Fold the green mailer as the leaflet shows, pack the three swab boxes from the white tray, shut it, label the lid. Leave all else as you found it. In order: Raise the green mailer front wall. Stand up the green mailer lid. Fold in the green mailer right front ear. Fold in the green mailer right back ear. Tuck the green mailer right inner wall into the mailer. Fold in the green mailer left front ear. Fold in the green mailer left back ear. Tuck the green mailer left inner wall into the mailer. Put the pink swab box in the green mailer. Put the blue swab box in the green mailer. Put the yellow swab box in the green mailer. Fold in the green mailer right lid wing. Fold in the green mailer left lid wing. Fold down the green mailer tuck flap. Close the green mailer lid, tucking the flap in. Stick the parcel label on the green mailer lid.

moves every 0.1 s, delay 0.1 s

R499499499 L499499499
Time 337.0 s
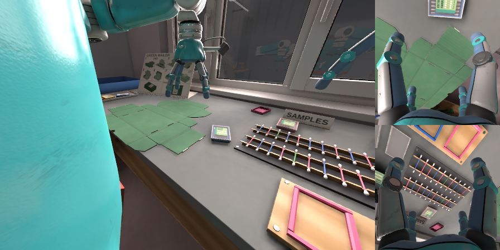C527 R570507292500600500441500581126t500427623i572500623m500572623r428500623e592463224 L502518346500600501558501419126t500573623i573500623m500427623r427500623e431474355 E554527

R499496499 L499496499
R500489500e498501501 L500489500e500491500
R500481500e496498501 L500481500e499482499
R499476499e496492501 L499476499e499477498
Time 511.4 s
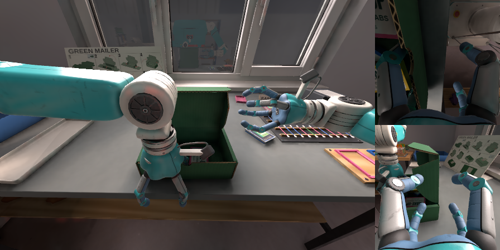C535 R540538326402503519516567573066t500461623i540500623m500540623r460500623e615529248 L489569291500600498570498429095t500554624i554500623m500446623r446500623e417507287 E500535

R505481500 L499491499
R509463500500500499500t500496500i504500500m500504500r496500500 L499474499
R507459499502499494500t500487500i513500500m500512500r488500500 L500457500i499500500
R501464499504497488500t500484500i516500500m500515500r485500500 L497452499499500499500t500496499m500502499r504500500e494476510
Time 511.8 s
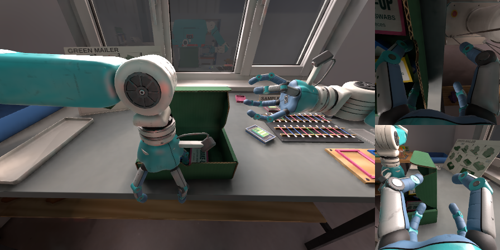C535 R543528326402505519517566573069t500459623i541500623m500541623r459500623e618526247 L488562290499600495570497429095t500554624i559500624m500446624r446500623e416505287 E500535

R493467500507495477500 L482461502500499493500t500488499i490500499m500509499r512500500
R485469500510494467500m500507500 L463473505501499486500i490500499m500510499r512500500
R479470499513493461500r497500500 L449481505502499480500t500492500i489500500m500512500r511500500
R477473499514492460500 L445486506502499477500t500496500i489500500m500505500r505500500
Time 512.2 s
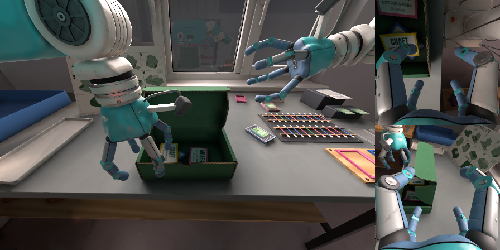C535 R538515326410541514533546582097t500444623i555500623m500555623r445500623e628507258 L478547292515599496570487429077t500544623i550500623m500454623r456500623e402497286 E500535

R476477501512491460500 L452493509502499478500i495500500m500505500r503500500
R472481503511491462500 L463500514502499479500t500497500i495500500
R469487505509490467500 L478511523501499480500i496500500m500505500r505500500
R467493507506488471500 L489520530501499481500t500491499i486500498m500514498r515500497
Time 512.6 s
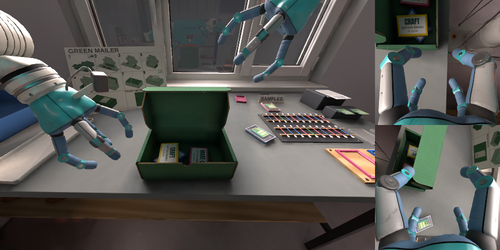C535 R528508327445582515537507593097t500444623i556500623m500555623r444500623e621482280 L460545297547588499563466430068t500541623i542500623m500459623r460500623e373495265 E500535

R460500510503485472500 L496524532501500482500t500498500i496500500m500504500r504500500
R453504512501483472500 L498524529501500483500t500501500i501500500m500497500r496500500
R450506511501483472500 L498514517501499490500t500504501
R454505509501484474500 L499504505
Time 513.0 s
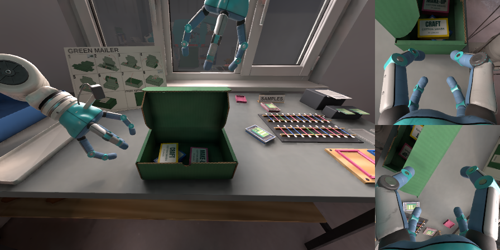C535 R510509332482598511513492599097t500444623i556500623m500555623r444500623e591469296 L459555310568573500552451430061t500538623i537500623m500464623r464500623e372503258 E500535

R472502504501490484500 L500499499501500500500
R491500501
hold
R501499499500500501500 L501498500
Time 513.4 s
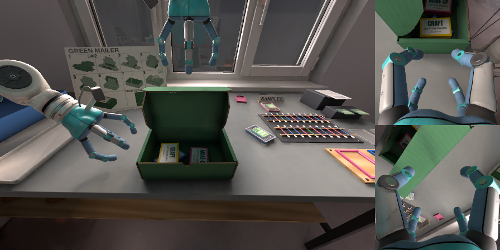C535 R501510334500599511499489599097t500444623i556500623m500555623r444500623e567464299 L458555311569572501552451430066t500540623i539500623m500460623r460500623e373505258 E500535

R499499499 L501499500
L510501499
L519503499
L518506499
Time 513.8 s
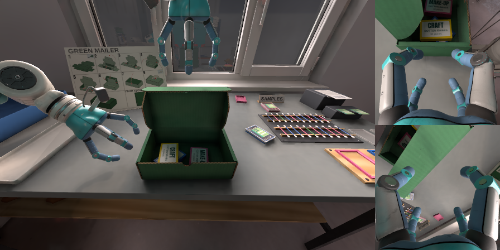C535 R501511334500599511499489599097t500444623i556500623m500555623r444500623e567464299 L461556311569573501552451430066t500540623i539500623m500460623r460500623e374505259 E500535

L511509499
L506511499
R500500499 L503511499
R500509499 L501510498
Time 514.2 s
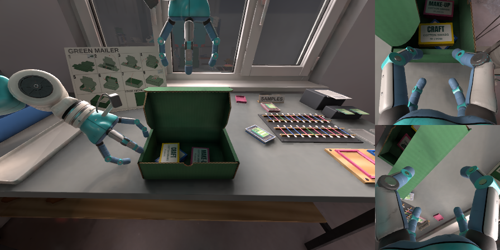C535 R501511334500599511499489599097t500444623i556500623m500555623r444500623e567464299 L466559312570572501552451430067t500541623i540500623m500460623r460500623e377509261 E500535

R500517498499500500500 Lt500498500i499500501
R500519494498500500500e503507500 Lt500496500i495500500m500504500r504500500
R500517489497500500500e503507500 Lt500493499i490500499m500509499r509500499
R501513485
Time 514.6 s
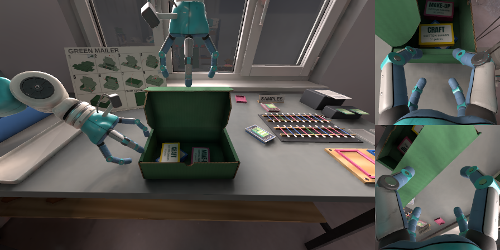C535 R501518332500600509499491600097t500444623i556500623m500555623r444500623e568467300 L466559312571571501551450430066t500541623i541500622m500462623r462500623e378509261 E500535

R500512483498500500500 L499509497
R500513483497500500500
R500514484496500500500 Li492500500r501500500
R500515485496500500500 Lt500495500i494500500m500498501r498500501
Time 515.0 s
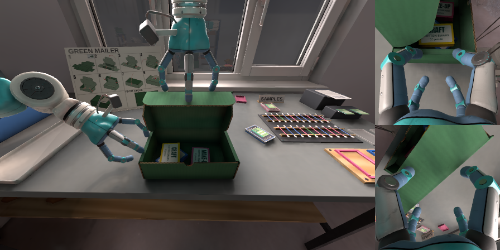C535 R501524324500600505499495600097t500444623i556500623m500555623r444500623e570471299 L466559312571571501551450430059t500541623i541500622m500469622r469500622e378510261 E500535

R500517485497500500500 Lt500496500i495500500m500496501r496500501
R500519488 Lt500497500i496500500m500495501r495500501
R500521492503500500500t500501500 Lt500498500i497500500m500496500r496500500
R500521490512500500500 Lm500497500r497500500
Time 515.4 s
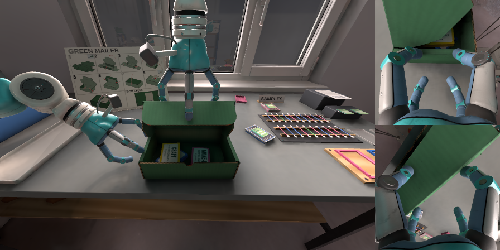C535 R501532319500600502499498600100t500442623i556500623m500555623r444500623e571476299 L466559312571571501551450430063t500541623i541500622m500465623r465500623e378510261 E500535

R501521485521500500500 Li498500501m500497500r497500500
R501520482527500500500t500504500
R500519481528500500500 Lt500497500i496500500m500501500r501500500
R500512488519500501500t500505500r501500500 L499509497499501503500t500495500i493500500m500504500r504500500
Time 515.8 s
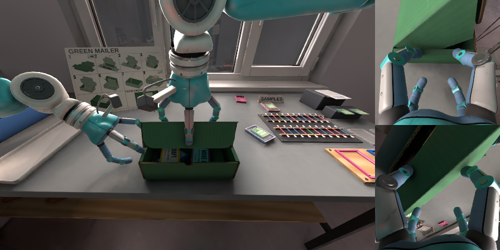C535 R501540313500594534499466594100t500442623i556500623m500555623r444500623e573479299 L466559312571571501551450430066t500541623i541500622m500462623r462500623e378510261 E500535

R500504496i499500500 Lt500494499i491500499m500506499r506500499
Rt500505501 Li492500500
Rt500506501 Lt500495500i494500500m500501500r501500500
R500500500501501500500 Lt500497500i496500500m500497500r497500500
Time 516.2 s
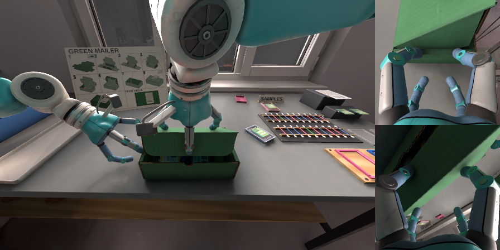C535 R501542311499590544499456590099t500443623i556500623m500555623r444500623e572481298 L466559312571571501551451429061t500541623i541500622m500468622r468500622e378510261 E500535

R502504497505501500500r502500500 Li497500501m500496501r496500501
R503508493509500500500e496505499 Lt500498500m500496500r496500500
R503510491511500500500t500505500e494506499
R502509492511501501500e492508498 Li498500501m500498500r498500500
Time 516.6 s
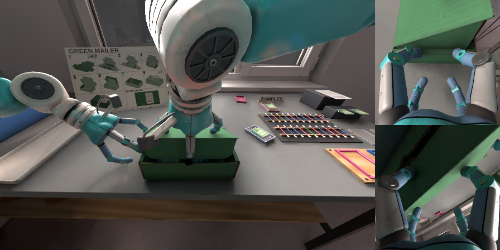C535 R502545309500585552499448585097t500445623i556500623m500555623r446500623e571482298 L466559312571571501551450429064t500542623i541500622m500464623r464500623e378510261 E500535

R501505495 Lt500496500i495500500m500501500r501500500
R500501498502500500500r499500500 Lt500493499i491500499m500505499r505500499
Li490500499m500507499r506500499
Rr498500501
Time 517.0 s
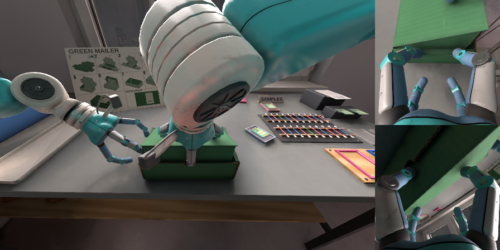C535 R502547307500581559499441581096t500446623i555500623m500555623r446500623e569484298 L466559312571571501551450429063t500542623i541500622m500465622r465500622e378510261 E500535

R501500501499500501500t500502501 L498507497t500494500i492500500m500501500r501500500
R501503501493500500500 L493497497t500496500i494500500m500497501r498500501
R501506502486501500500r498500500 L485485497i495500500m500495501r496500501
R500506503484501500500 L474474500t500501500i501500500m500492501r493500501
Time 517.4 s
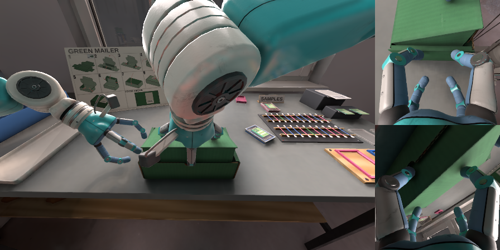C535 R502548307500585553499447585097t500445624i555500623m500555623r445500624e570484297 L464558311569572500551451430057t500538623i537500622m500467622r467500622e377509260 E500535

R500506501484500501500t500502500i501500500 L466474500i503500501r494500501e479476490
R500506500483500501500r498500500 L476484499
R500506499483500500500t500499499
R500506499484500501500t500498499
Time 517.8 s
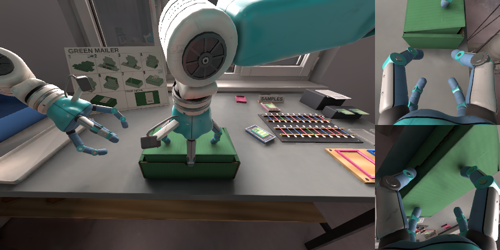C535 R502551307500595530500470595095t500447624i556500623m500555623r444500624e573485297 L454550311569573500552451430065t500539623i539500623m500461623r461500623e370501257 E500535

R500508499484500501500t500497499r499500499
R500509499484500500500t500498500
R500509499485500500500e498507498
R500506499490500501500r501500500e499503499
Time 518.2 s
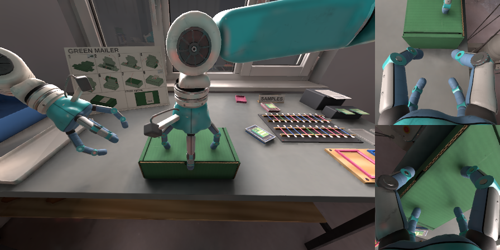C535 R502554306500600506500494600097t500444623i556500623m500555623r443500623e574488296 L454550311569573500552451430065t500539623i539500623m500460623r461500623e369501256 E500535

Ri499500500
hold
hold
E492500
Rm500499501 E470500
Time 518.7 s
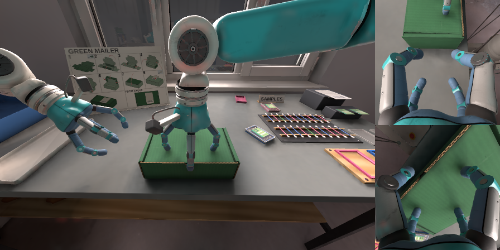C535 R502555306499600501500499600099t500444623i556500623m500556622r444500623e573489296 L454550311569573500552451430065t500539623i539500623m500460623r461500623e370501257 E500535

E437500
E405500
E382500
Rm500499502 E374500
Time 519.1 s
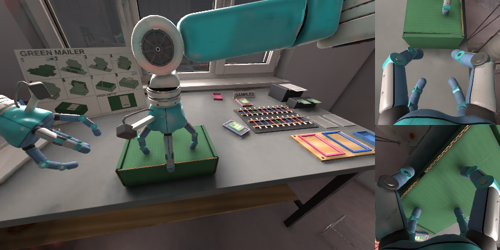C535 R485555305499600501478499598099t500444623i556500623m500556622r444500623e557489311 L437550298567573515566451443065t500539623i539500623m500460623r461500623e366501227 E487535

E382500
Rm500498502 E406500
E441500
hold
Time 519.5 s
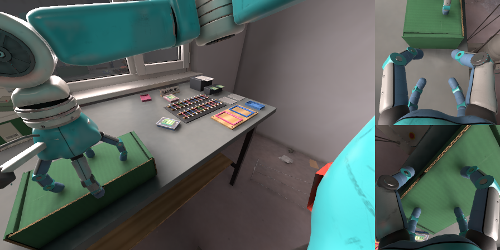C535 R450555287499600500433499574098t500444623i556500623m500556623r444500623e509489327 L411550258551573546586451482065t500539623i539500623m500460623r461500623e384501161 E458535

hold
hold
hold
Rm500499500
